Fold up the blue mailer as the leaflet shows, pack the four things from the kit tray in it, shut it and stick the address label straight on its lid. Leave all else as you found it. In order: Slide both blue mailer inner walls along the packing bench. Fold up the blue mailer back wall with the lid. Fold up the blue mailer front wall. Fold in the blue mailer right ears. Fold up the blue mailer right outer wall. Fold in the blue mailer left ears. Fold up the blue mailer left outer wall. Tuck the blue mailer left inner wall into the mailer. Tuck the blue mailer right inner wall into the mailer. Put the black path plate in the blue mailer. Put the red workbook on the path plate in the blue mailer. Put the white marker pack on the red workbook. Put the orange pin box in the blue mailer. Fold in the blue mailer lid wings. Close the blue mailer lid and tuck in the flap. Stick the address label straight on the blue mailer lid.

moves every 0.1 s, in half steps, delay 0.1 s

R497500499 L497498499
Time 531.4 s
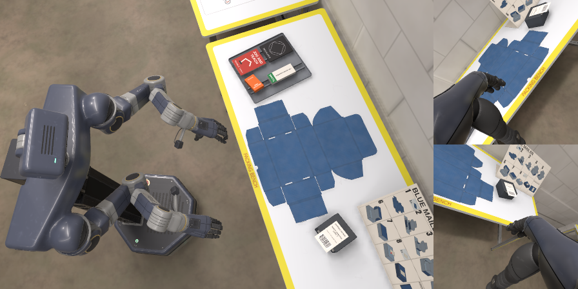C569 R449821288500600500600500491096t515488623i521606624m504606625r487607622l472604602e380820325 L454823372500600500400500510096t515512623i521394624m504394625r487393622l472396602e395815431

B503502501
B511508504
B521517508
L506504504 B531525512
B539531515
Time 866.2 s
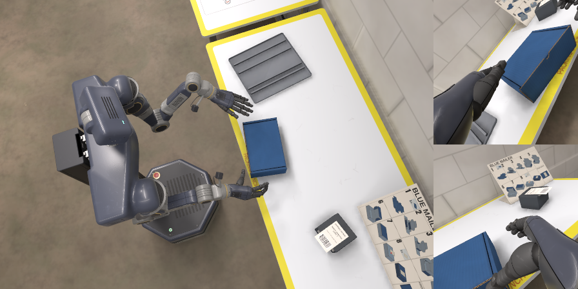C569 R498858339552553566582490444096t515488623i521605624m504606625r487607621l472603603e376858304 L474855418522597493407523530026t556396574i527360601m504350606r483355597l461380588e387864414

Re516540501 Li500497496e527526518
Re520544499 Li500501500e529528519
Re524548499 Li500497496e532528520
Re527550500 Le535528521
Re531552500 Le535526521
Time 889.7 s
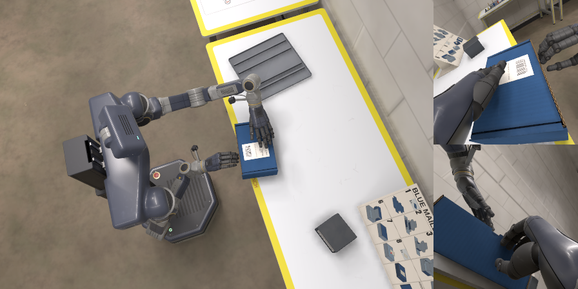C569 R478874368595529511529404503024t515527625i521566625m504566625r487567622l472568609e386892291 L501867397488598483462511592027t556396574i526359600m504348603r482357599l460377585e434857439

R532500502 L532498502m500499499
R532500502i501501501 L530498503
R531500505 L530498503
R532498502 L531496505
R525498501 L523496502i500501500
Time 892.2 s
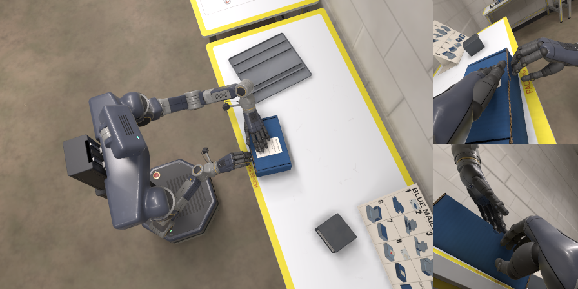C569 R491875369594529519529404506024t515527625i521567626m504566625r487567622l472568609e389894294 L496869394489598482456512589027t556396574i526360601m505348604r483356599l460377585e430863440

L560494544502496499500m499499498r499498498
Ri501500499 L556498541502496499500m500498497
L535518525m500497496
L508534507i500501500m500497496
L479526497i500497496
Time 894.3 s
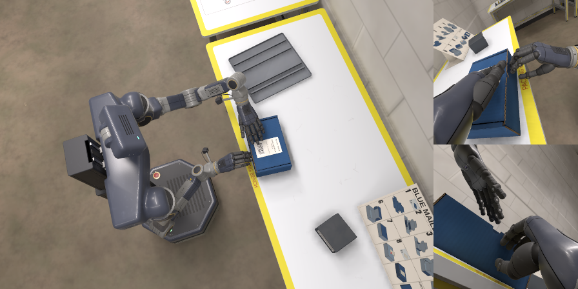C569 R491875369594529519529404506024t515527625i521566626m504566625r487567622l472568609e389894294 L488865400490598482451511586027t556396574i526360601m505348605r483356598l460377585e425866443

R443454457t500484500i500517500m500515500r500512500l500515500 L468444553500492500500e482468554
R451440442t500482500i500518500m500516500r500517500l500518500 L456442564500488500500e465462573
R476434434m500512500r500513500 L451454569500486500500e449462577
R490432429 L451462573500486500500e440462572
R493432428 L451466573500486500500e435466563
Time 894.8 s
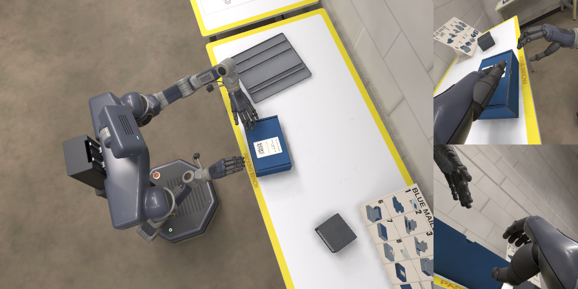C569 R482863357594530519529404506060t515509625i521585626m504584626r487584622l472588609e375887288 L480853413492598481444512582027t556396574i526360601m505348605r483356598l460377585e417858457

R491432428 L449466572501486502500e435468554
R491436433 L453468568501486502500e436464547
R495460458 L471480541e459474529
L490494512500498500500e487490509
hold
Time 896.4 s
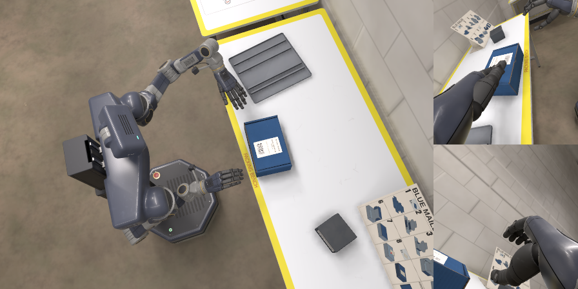C569 R480847340594529519529404506064t515507625i521586626m504586625r487587622l472589609e363879286 L469845432494598480434511574027t556396574i526360601m505348605r483356598l460377585e401850471

done
